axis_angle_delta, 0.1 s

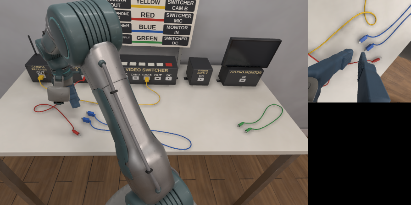R 317 456 77, -5 -16 -99, -78 -61 14, 19. Base. Camera -135 -13 637, 71 19 -68, 31 -95 5

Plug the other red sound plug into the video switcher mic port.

position: -1.8 -0.8 0.1; rotation: 0.02 0.18 -0.98 7.6
